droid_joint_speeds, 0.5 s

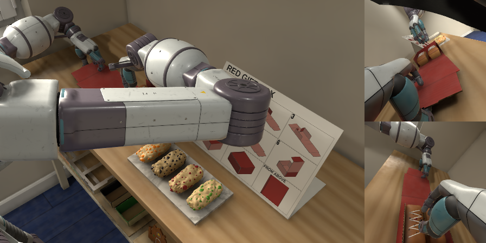R joints 85 39 -98 112 64 -43 21, 564 39 125, -3 3 -100, 50 87 1, 25, tips 21 36 153, 30 81 155, 6 81 154. L joints 37 37 -15 66 97 -91 -89, 653 352 15, 2 -35 -94, -5 93 -35, 30, tips 24 -23 135, 24 -93 136, 8 -54 93. Torso joints 565. Base. Camera -119 -759 938, 56 46 -68, 64 -77 0

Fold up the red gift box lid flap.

[-0.03, -0.45, 0.10, -0.05, -0.32, -0.68, 0.96, 0.79, 0.000, 0.000, 0.000, 0.000, 0.000, 0.000, 0.000, 0.000, 0.000, 0.00, 0.00, 0.00, 0.00, 0.00, 0.00, 0.00, 0.74, 0.002, 0.002, -0.002, 0.000, 0.000, 0.000, 0.000, 0.000, 0.000, 0.001, 0.000, 0.000, 0.000]
